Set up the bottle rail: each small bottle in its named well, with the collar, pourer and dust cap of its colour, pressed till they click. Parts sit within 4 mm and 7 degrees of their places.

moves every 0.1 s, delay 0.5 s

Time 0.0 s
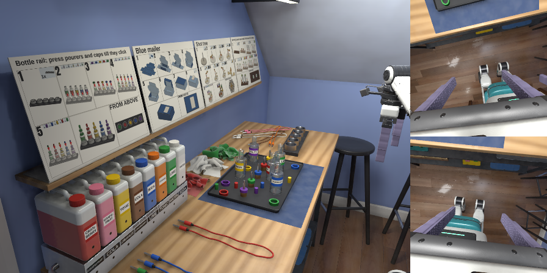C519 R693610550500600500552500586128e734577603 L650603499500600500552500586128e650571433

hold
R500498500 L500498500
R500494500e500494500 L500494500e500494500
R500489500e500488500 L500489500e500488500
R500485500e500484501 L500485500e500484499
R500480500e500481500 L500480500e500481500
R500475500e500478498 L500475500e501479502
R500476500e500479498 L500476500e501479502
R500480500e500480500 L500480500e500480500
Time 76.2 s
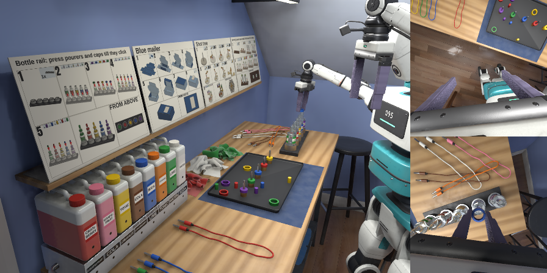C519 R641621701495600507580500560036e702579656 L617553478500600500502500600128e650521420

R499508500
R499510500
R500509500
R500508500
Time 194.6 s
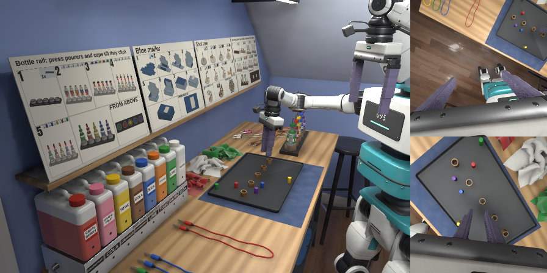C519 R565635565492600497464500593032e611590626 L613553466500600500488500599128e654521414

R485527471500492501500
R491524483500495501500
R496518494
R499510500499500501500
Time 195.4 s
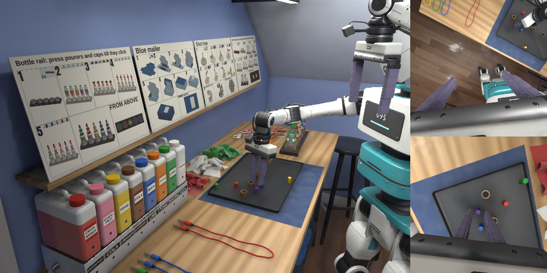C519 R552653537493600495441500581032e599598600 L613553466500600500488500599128e654521414

hold
R501506501
R502513501
R502516501e502503502
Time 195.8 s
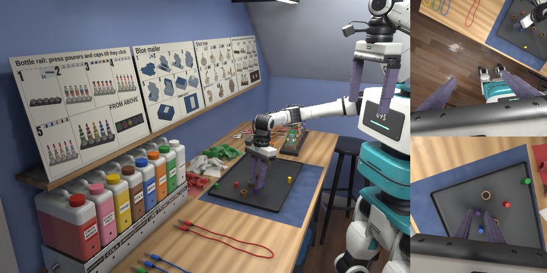C519 R552654537493600495441500581032e599598601 L613553466500600500488500599128e654521413

R501514500
R500508500
hold
hold
R500499500500500500475
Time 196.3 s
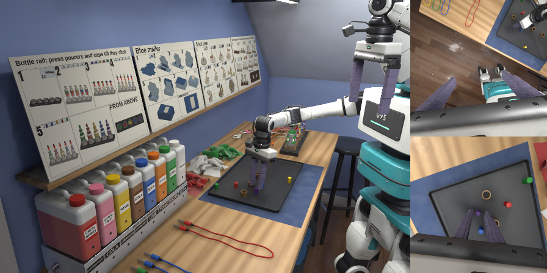C519 R552659537493600495441500581032e600600601 L613553466500600500488500599128e654521413

hold
hold
hold
hold
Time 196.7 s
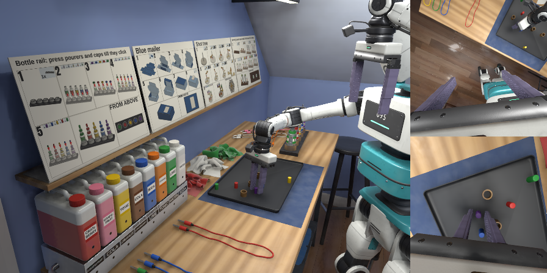C519 R552661537493600495441500581032e600600601 L613553466500600500488500599128e654521413

hold
R500499500
R500492500
R499482500
R500471500
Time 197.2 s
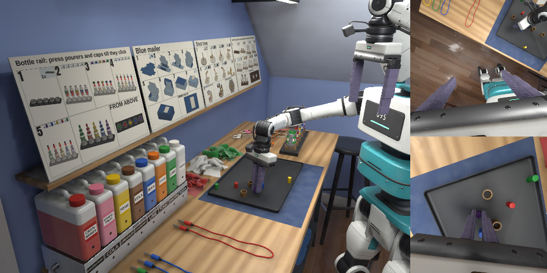C519 R552661537493600495441500581015e600600601 L613553466500600500488500599128e654521413

R501464500
R501468500
R501479500
R501489499
R500496500
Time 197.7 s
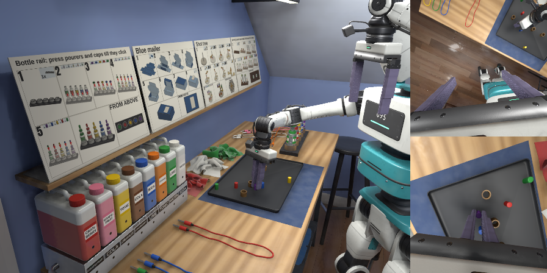C519 R552651537493600495441500581015e599597602 L613553466500600500488500599128e654521413

R499499500
hold
R500500500
hold
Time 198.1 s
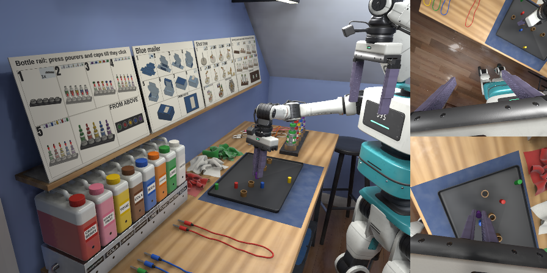C519 R553643537493600495441500581015e598593601 L613553466500600500488500599128e654521413

R500499501
R501493503500501500500
R504486508500502500500
R510482521500505500500
R515481533500509500500e512487534
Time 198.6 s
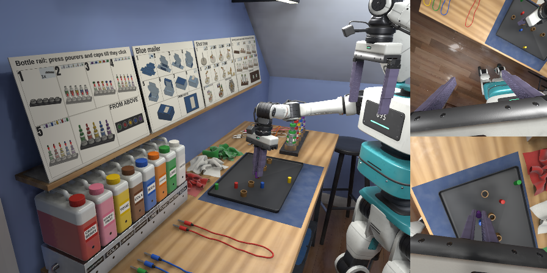C519 R552643537493600495441500581015e598593601 L613553466500600500488500599128e654521413

R519484542500512499500e517483541
R521488545500514499500e521489540
R522490546500514499500
R522490546500514499500
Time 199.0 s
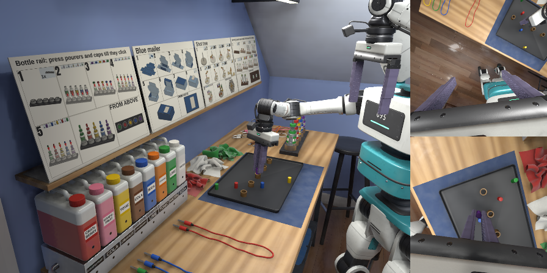C519 R555636544492600495446500584015e599591605 L613553466500600500488500599128e654521413

R523489547500514499500
R523489548500514498500
R522490548500514498500
R521491547501514499500
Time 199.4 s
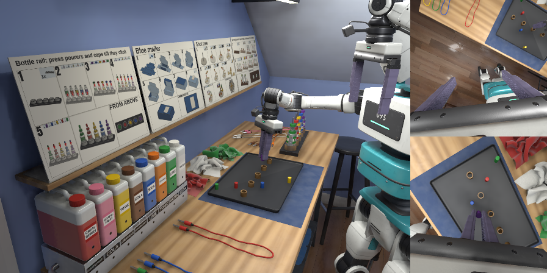C519 R563631561491599496462500593015e608586624 L613553466500600500488500599128e654521413

R521491547501513500500
R522491547500513499500
R523491547500514499500
R523490546501514500500
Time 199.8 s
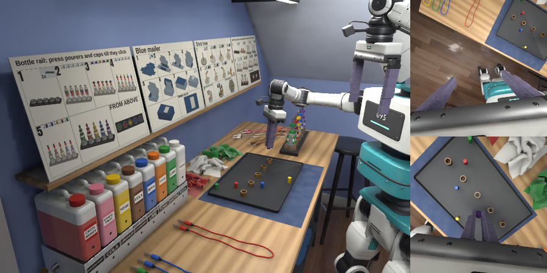C519 R574626585491600498486501599015e623584639 L613553466500600500488500599128e654521413

R522490546501514500500
R522490545500514499500
R523490545500514499500
R524491545500514499500
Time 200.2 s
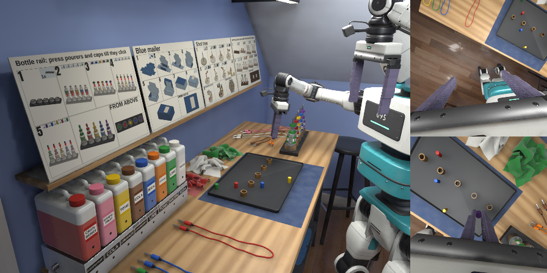C519 R583622603491600500504501600015e643579650 L613553466500600500488500599128e654521413

R525490545501514500500
R525489544501513500500
R524490545500514500500
R524492546500514499500
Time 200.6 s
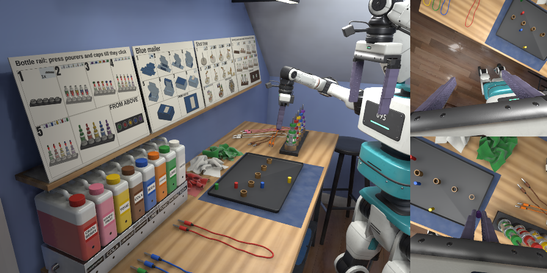C519 R593618623491600502526501597015e662573654 L613553466500600500488500599128e654521413

R526492545501514499500e527490494
R527491545501514500500e526485492
R527489544501514500500e525480490
R527488543501514500500e520480490
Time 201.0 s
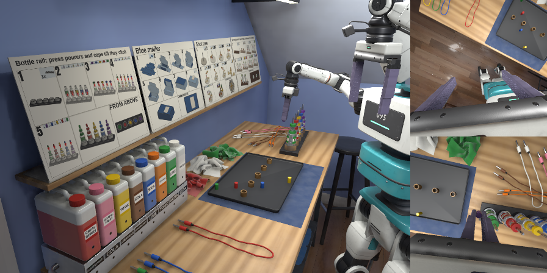C519 R604613644491600503546501589015e680569654 L613553466500600500488500599128e654521413

R527489544501513500500
R528490544501513500500
R529491544501514499500
R528490545500514499500
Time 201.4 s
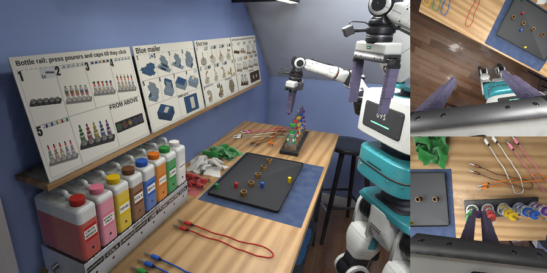C519 R617609666493600505566501575015e691562650 L613553466500600500488500599128e654521413

R527490545500514500500e497486497
R527490546501514500500e493484498
R527491546502514500500
R527496545502514499500
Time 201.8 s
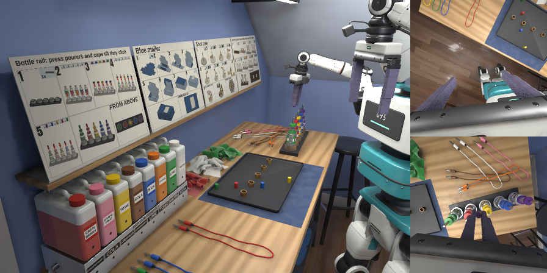C519 R628605683494600507579500562015e696558648 L613553466500600500488500599128e654521413

R525506541501513499500
R520515534501511500500
R511518522501506500500
R504517509501502499500
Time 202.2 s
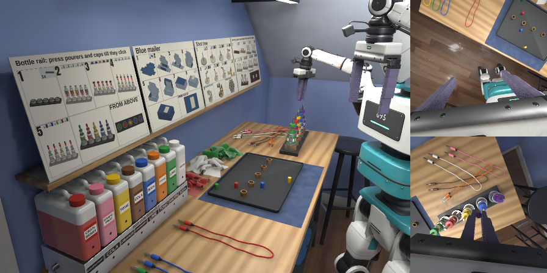C519 R640600704495600507590501543015e693554647 L613553466500600500488500599128e654521413

R500511502
R499504500
hold
hold
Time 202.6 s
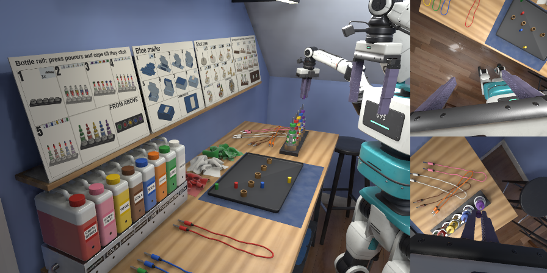C519 R649605718497600508596501529015e687556650 L613553466500600500488500599128e654521413

R499506500
R499512499
R499513499
R500510499
R500506499
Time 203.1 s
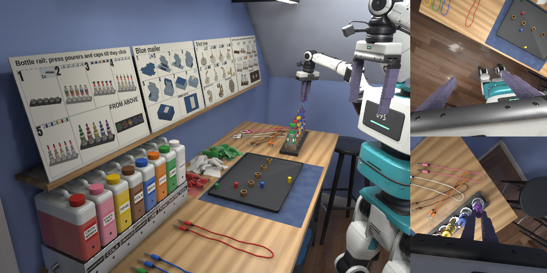C519 R649608719498600508596500528015e687557650 L613553466500600500488500599128e654521413

hold
hold
R500500500
hold
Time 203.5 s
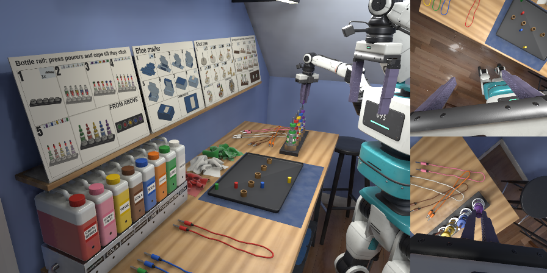C519 R649612719498600508596500528015e689559650 L613553466500600500488500599128e654521413

hold
R499506500
R499511500
R500513500
R500513500
hold
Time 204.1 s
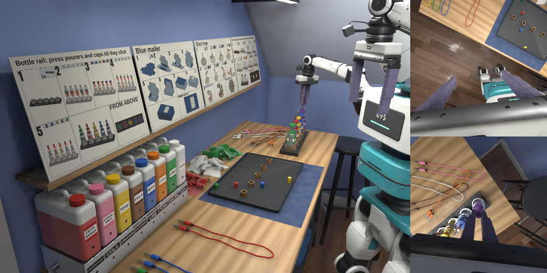C519 R649614718498600508596500528015e689559650 L613553466500600500488500599128e654521413

hold
R499506501
R499501500
R499496500499500500500
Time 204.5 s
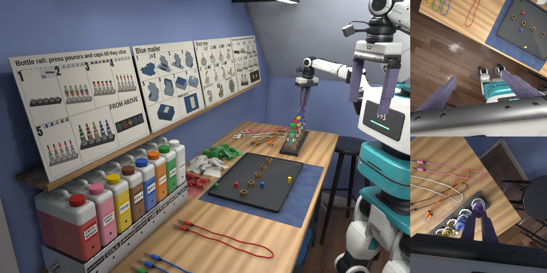C519 R649617718497600509596500528015e691561650 L613553465500600500488500599128e654521413

R499492500
R500492500
hold
R500499500
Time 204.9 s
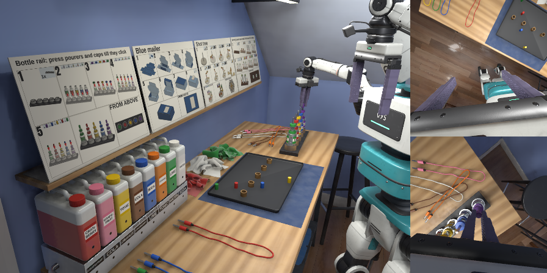C519 R649617718497600509596500528015e690560650 L613553466500600500488500599128e654521413

hold
hold
R500504500
R500509500500500500517
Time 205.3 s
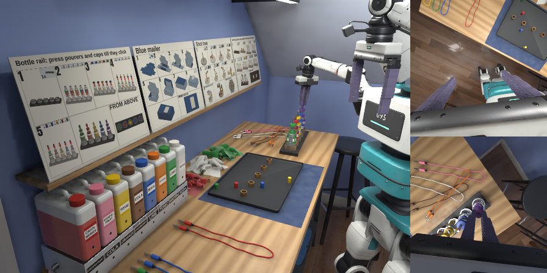C519 R648614718497600508596500528015e689560650 L613553466500600500488500599128e654521413

R500507500
hold
hold
hold
hold
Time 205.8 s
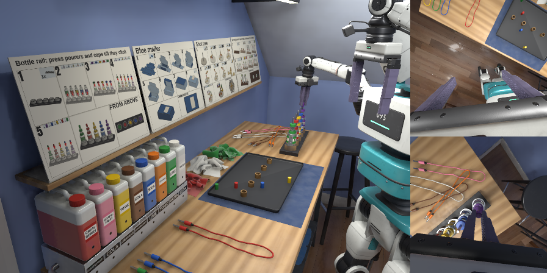C519 R649617719497600508596500528015e690561650 L613553466500600500488500599128e654521413

R500492500
R499483499
R495473493500498500500
R490466485500495500500
R483472473500492500500
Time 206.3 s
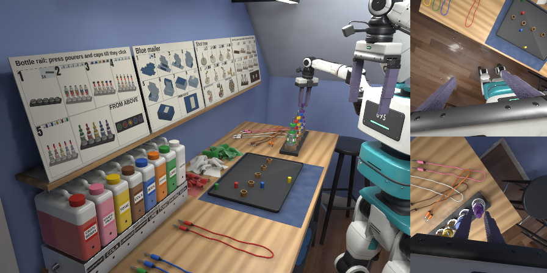C519 R649617718497600508596500528032e690561650 L613553466500600500488500599128e654521413

R477483462500489500500
R474492456500487500500e514494494
R472499455500486500500e512498495
R471506456499486500500e508501497
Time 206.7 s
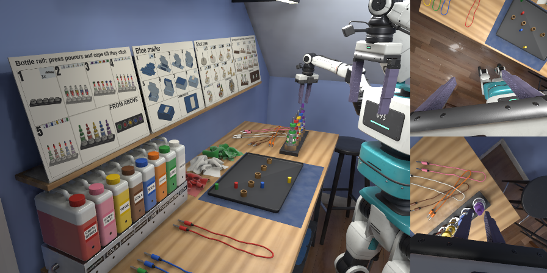C519 R647608716497600508595500531032e689557650 L613553466500600500488500599128e654521413

R472509457498486500500
R472511456498486500500
R471512456499486501500
R471512456499487501500
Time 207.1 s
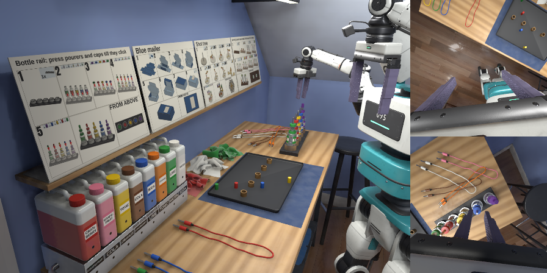C519 R637601699496600509588499547032e695554647 L613553466500600500488500599128e654521414

R473511455499487500500
R474511456499486500500
R474512456499486500500
R474511456499487501500
